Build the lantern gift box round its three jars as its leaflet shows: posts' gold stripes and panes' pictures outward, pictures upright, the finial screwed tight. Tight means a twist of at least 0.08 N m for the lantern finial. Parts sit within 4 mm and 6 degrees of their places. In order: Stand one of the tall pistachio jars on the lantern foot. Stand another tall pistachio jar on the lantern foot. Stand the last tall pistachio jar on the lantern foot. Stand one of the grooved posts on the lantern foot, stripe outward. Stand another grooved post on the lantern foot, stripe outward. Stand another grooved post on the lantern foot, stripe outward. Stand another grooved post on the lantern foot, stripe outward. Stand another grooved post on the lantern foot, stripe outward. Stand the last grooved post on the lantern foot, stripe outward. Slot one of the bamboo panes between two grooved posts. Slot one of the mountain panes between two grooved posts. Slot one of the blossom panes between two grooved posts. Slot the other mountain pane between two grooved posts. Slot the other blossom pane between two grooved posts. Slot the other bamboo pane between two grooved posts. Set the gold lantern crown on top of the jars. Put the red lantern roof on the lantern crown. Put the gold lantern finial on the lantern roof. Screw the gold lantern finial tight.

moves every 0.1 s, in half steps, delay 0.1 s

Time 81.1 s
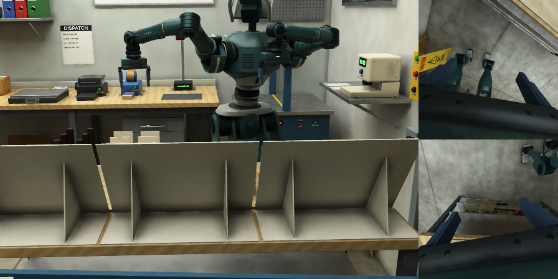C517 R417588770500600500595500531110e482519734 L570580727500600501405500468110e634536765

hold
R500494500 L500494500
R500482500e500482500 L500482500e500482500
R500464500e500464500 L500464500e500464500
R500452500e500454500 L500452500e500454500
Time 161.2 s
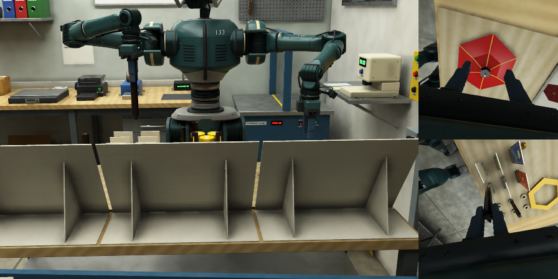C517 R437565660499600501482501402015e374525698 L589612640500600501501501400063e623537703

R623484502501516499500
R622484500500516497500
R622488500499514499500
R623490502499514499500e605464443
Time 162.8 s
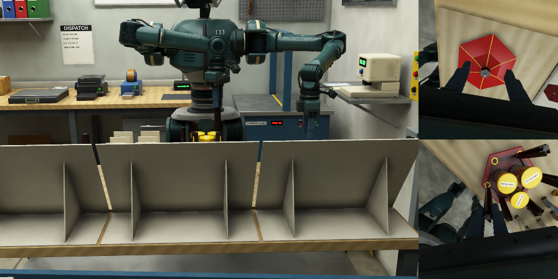C517 R508595661499600500452500412015e435527660 L589612640500600501501501400063e623537703

R499548499
R499522499
R500504500
hold
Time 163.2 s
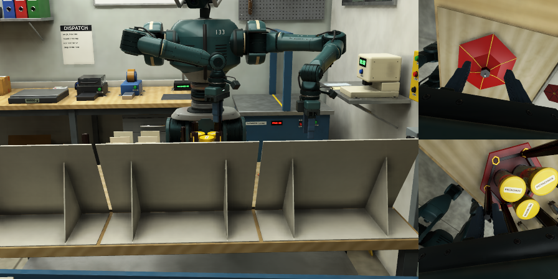C517 R508604661499600500452500412015e436530660 L589612640500600501501501400063e623537703

hold
hold
R500504500501502499500
R500510500
R500518500
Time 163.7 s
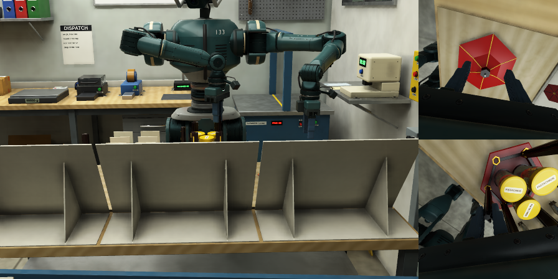C517 R508605661500600501452501412015e436531660 L589612640500600501501501400063e623537703

R500518500
R500512500
hold
hold
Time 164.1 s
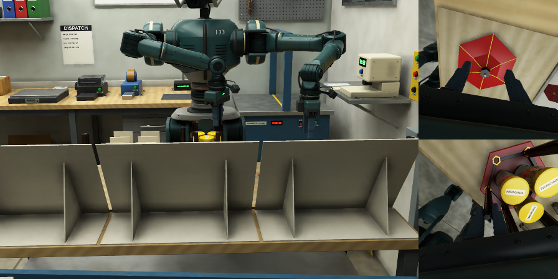C517 R508607661500600501452500413015e436532660 L589612640500600501501501400063e623537703

hold
R500506500
R500510500
R500512500
R500512500
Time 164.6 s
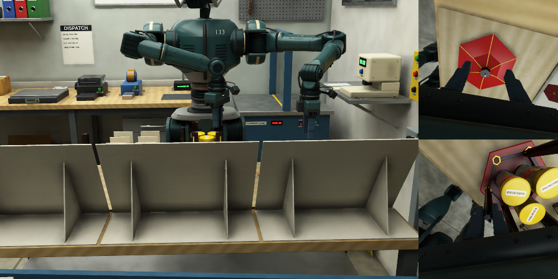C517 R508609661500600501452500412015e436533660 L589612640500600501501501400063e623537703

hold
hold
hold
R500504500500500500517
hold
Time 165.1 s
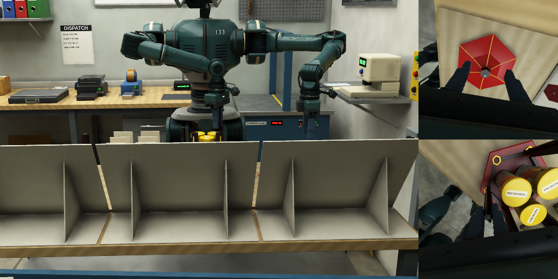C517 R508609661500600501452500413015e436534660 L589612640500600501501501400063e623537703

R500504500
hold
hold
hold
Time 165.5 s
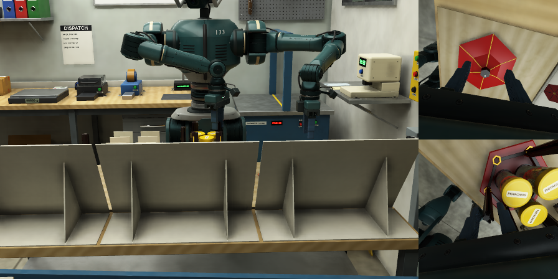C517 R508610661500600501452500413032e436534660 L589612640500600501501501400063e623537703

R500482500
R500452500
R493434498
R483436496501498501500
